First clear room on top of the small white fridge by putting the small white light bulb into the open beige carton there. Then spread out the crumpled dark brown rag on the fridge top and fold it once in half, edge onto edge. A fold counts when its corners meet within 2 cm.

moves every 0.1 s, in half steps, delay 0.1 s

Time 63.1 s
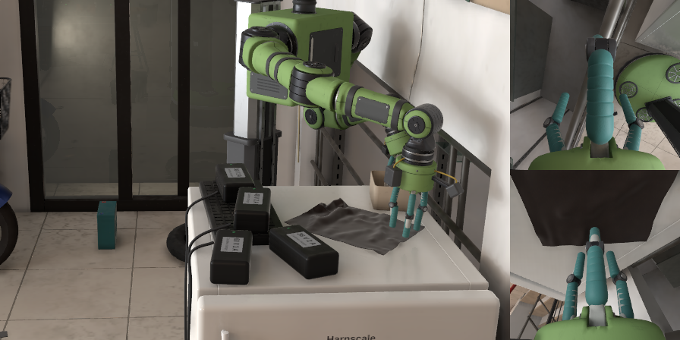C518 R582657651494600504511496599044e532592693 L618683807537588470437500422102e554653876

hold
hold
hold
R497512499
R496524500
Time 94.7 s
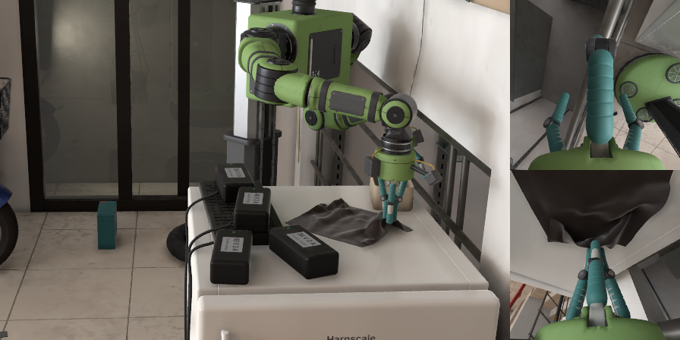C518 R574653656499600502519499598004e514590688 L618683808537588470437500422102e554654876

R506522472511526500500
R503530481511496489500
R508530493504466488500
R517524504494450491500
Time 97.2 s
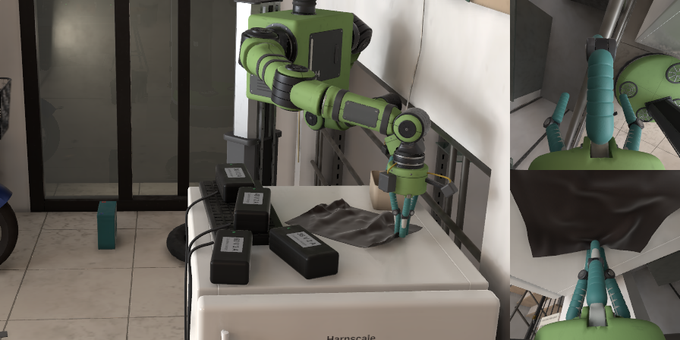C518 R580660653500600500499500600004e522593690 L618683807537588470437500422102e554654876

hold
hold
hold
hold
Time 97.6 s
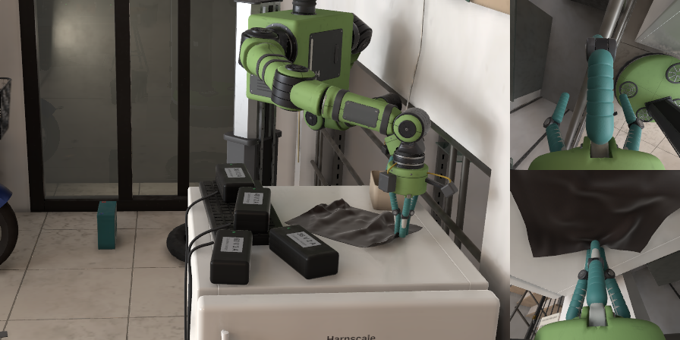C518 R580660653500600500499500600004e522593690 L618683807537588470437500422102e554654876

hold
hold
hold
hold
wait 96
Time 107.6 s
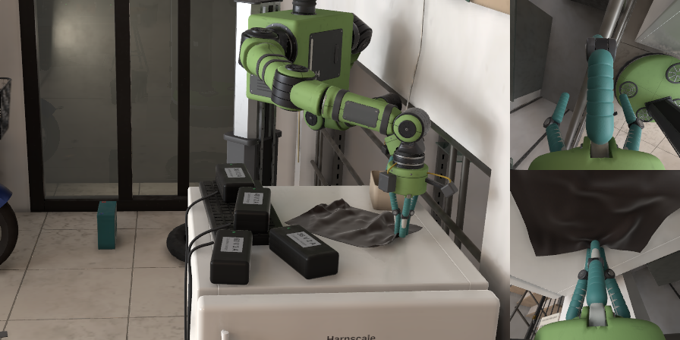C518 R580660653500600500499500600004e522593690 L618683807537588470437500422102e554654876

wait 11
R507506491500506500500
R512512482500514500518
R512512482
R509506490
hold
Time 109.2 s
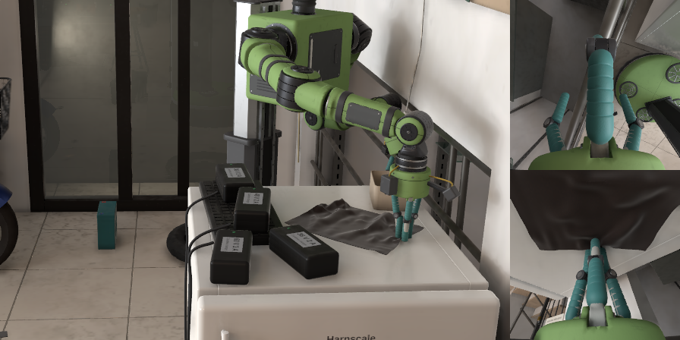C518 R582661651500600500505500600022e526594691 L618683807537588470437500422102e554654876

hold
hold
hold
hold
hold
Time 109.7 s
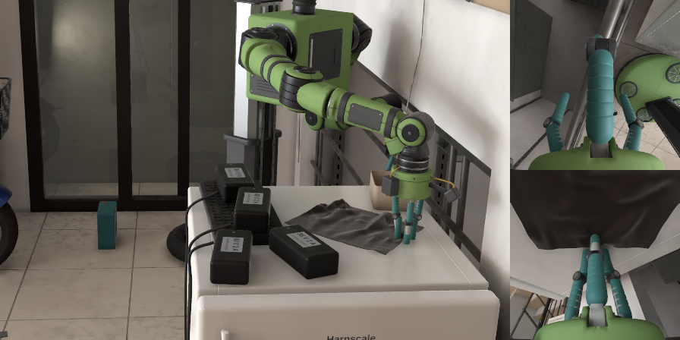C518 R582661651500600500505500600022e526594691 L618683807537588470437500422102e554654876

R501486504500502500508
R506472510500502500517
R513468523503504503500
R520476533505506507508
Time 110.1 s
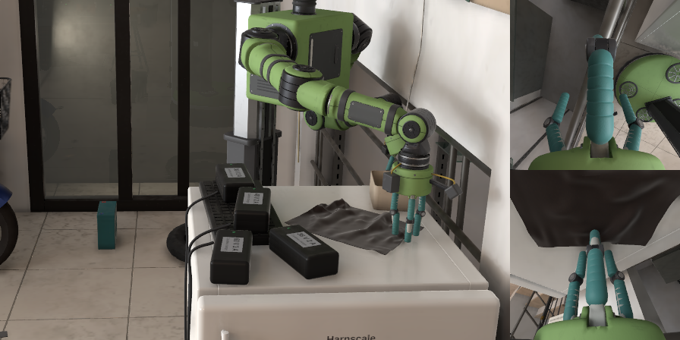C518 R583659652500600500506500600039e526594691 L618683807537588470437500422102e554654876

R526488539507508508500
R526496537506508509500
R519500527505506507500
hold
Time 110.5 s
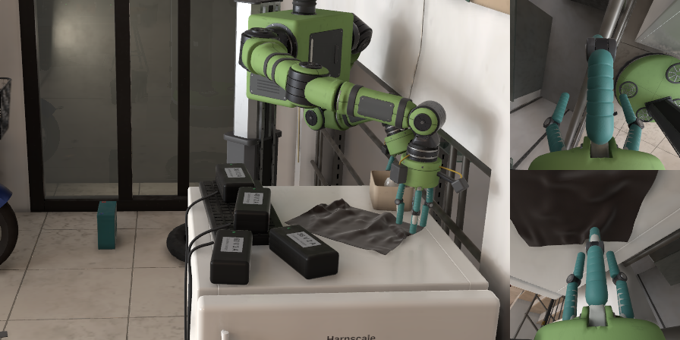C518 R587657657496600503510497599044e530592692 L618683807537588470437500422102e554654876

hold
hold
R497514499
R495528498
R495536498
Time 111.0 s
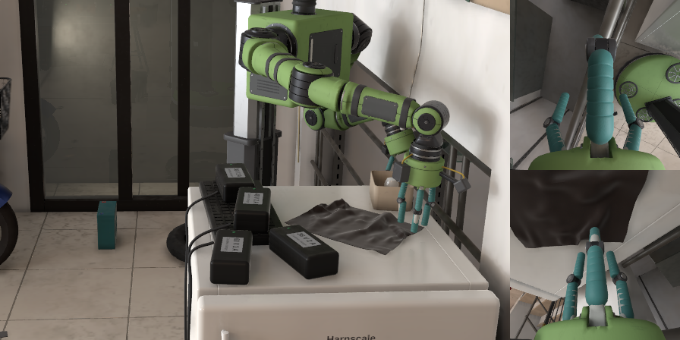C518 R587657658494600504511496599044e532592693 L618683807537588470437500422102e554654876

R497532497
R497520499
R498512501
hold
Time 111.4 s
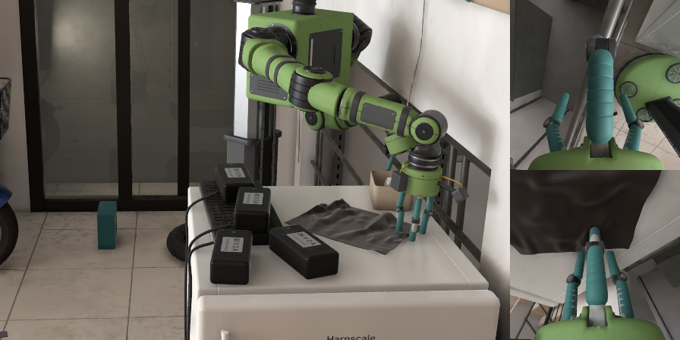C518 R587661658495600504511497599044e532595693 L618683808537588470437500422102e554654876

R498510501501500502491
hold
hold
hold
